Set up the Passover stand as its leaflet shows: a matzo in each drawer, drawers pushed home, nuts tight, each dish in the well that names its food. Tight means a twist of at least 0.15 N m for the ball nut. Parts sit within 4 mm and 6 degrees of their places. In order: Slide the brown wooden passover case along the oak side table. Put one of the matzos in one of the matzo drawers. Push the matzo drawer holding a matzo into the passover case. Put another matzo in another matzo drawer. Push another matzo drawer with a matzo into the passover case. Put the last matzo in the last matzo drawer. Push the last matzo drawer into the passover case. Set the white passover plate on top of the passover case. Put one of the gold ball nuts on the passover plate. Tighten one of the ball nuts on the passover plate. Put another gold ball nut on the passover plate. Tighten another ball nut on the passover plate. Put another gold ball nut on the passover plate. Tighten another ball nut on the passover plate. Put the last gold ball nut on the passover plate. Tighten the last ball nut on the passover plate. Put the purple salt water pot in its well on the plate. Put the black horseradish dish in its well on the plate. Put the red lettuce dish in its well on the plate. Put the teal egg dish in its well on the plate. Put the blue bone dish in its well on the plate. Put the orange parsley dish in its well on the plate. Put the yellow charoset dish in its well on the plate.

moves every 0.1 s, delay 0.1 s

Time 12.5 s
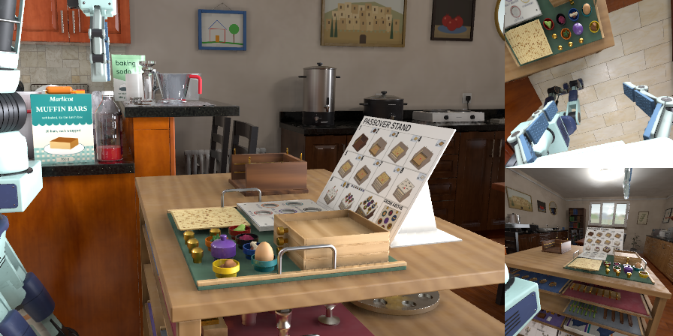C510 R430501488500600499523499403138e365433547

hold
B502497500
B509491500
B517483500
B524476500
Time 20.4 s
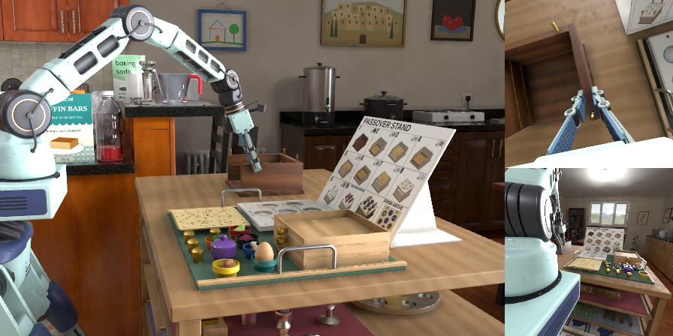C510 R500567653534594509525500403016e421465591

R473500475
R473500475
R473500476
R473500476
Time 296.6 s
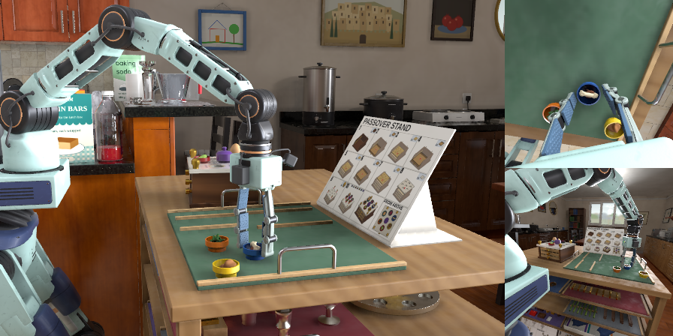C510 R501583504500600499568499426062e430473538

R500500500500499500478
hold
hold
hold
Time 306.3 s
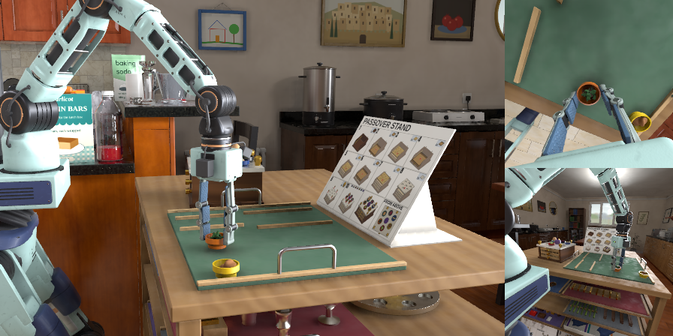C510 R481579516501600499585499447049e418456545

R498464536
R498464544500501500500
R496465546
R495466544501501501500
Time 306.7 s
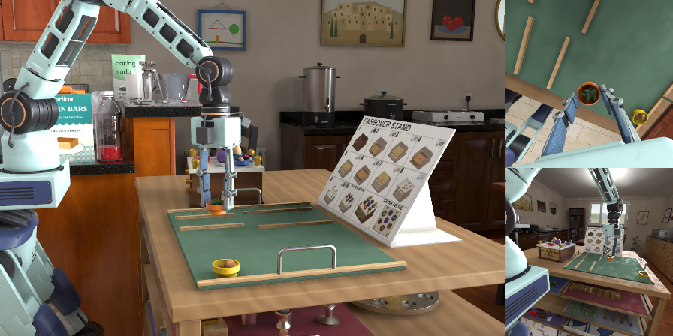C510 R479562534502600499584498446049e408445556

R495465543
R496465544
R497465546500501501500
R497469549
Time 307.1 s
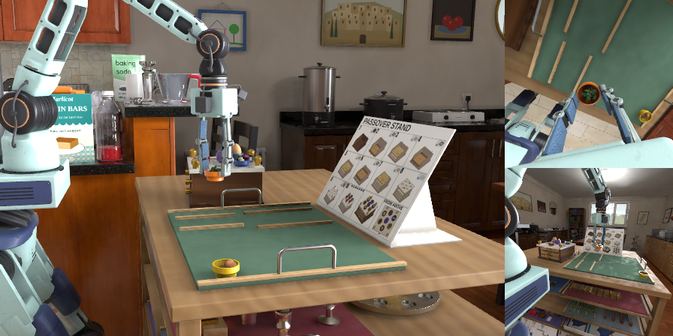C510 R477549551501600499584499445049e400440562

R496474552
R495480552501501500500
R495485553
R496490555
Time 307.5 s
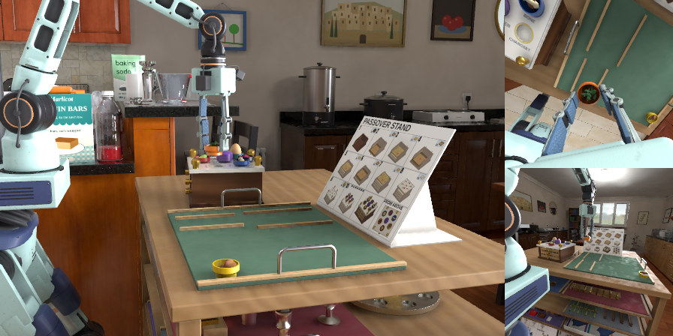C510 R475538574501600499583499444050e393437569

R497495556
R497499557501501500500
R496500557
R496500556500501500500
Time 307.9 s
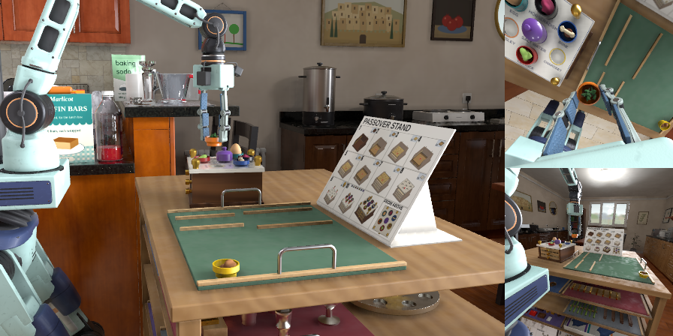C510 R473536601501600499582499443049e394437576

R496499556
R495500558
R494501558501501500500
R495501557
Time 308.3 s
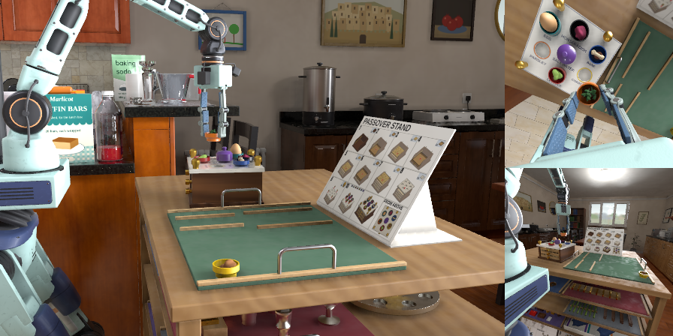C510 R471536623501600499582499442049e397439582

R496502556501501500500
R496503556
R496507556
R497521548
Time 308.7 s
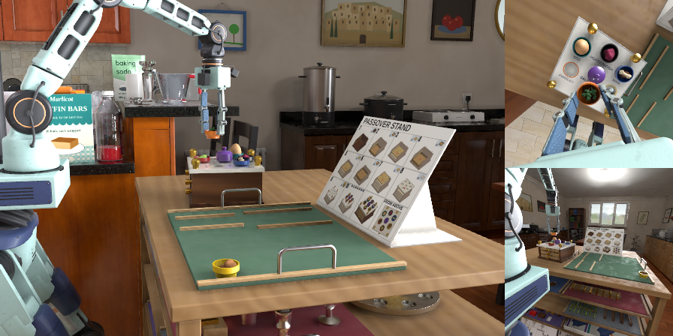C510 R469537648500600499581499441049e403444593

R498534535501501499500
R499535519
R499527506
R500515500
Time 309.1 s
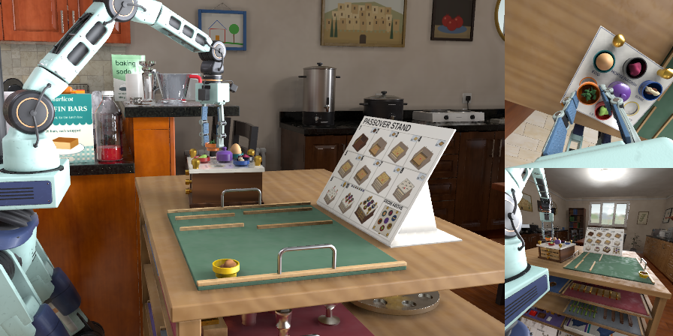C510 R468550661501600499580499441049e408452602

hold
hold
hold
R500504501
R500509501
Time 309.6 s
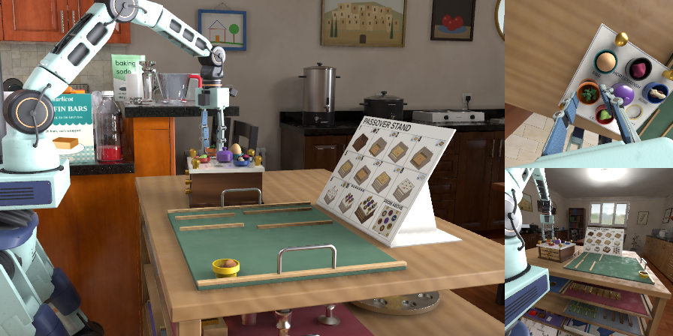C510 R468553661501600500580499440049e409452603

R501511501
R501509500
R501505500
hold
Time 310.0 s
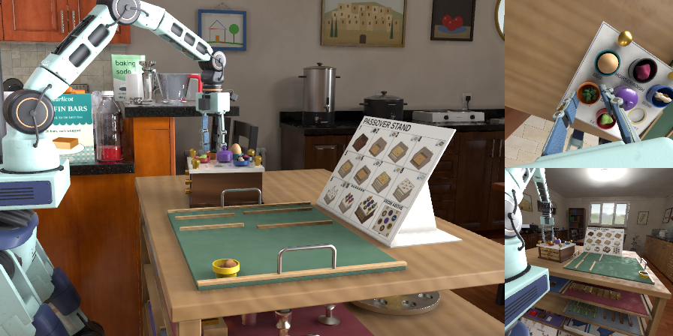C510 R468557661501600500580499440049e410454604

hold
hold
R500500500500500500514
R500500500500500500509
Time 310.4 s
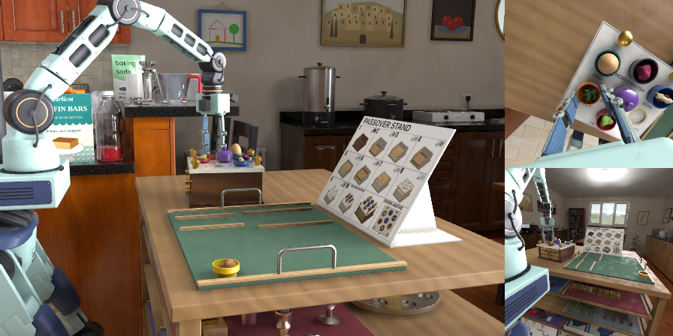C510 R468557661501600500580499440050e410454604

hold
hold
R500494500
R499483500
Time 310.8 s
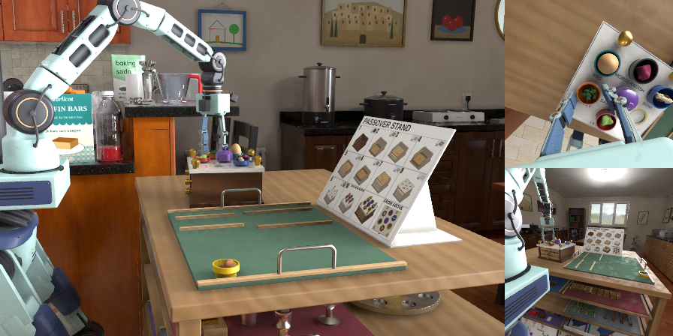C510 R468557661501600500580499440059e410454604

R500471494
R502464485
R504470469
R504485452500499501500
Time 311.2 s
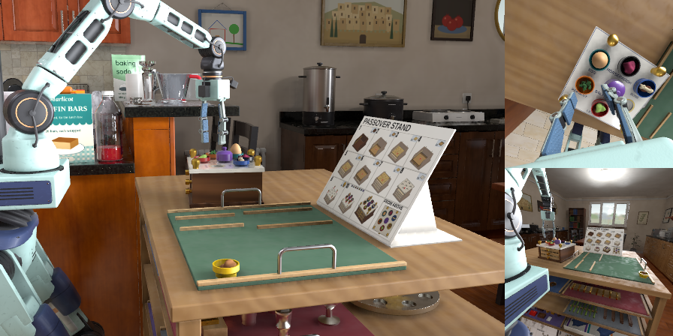C510 R469544657501600500580499441059e407450600

R504497442499499501504
R505499439499499500500
R504499441
R503500442500499501497
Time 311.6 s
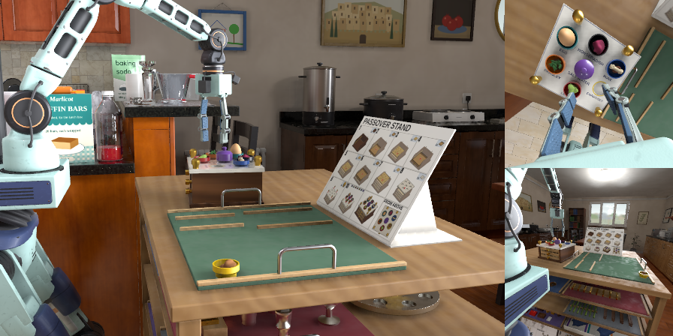C510 R471542629501600500581499442063e400441586

R505501442
R506501442
R506501442499499500500
R506501442
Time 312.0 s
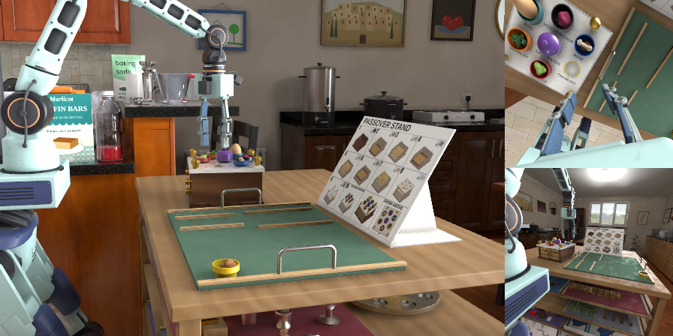C510 R473542604501600500582500443060e397438577

R506500440499499500500
R506499441
R505499441499499500504
R504500441
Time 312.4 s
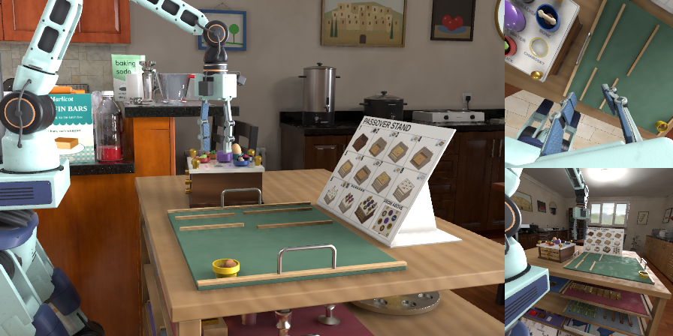C510 R476542581501600500583499444060e396438572

R505500441
R506500441500499500500
R506501442
R506504443
